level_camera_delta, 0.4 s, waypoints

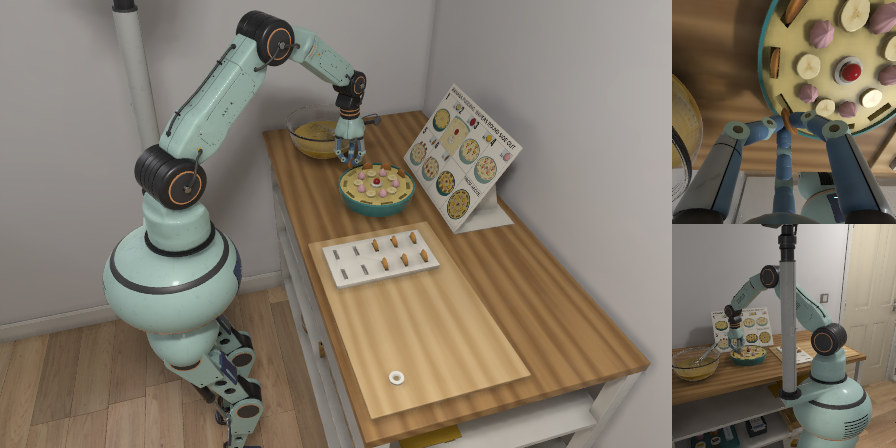R 43 823 1322, 3 100 -3, -17 -2 -99, 6, tips 0 -8 146, 13 8 147, -8 5 145. Base. Camera 921, 0 63 77, 100 0 0

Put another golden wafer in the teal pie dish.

R500502502501500500494t500503499i493495496m502501499 B500500500
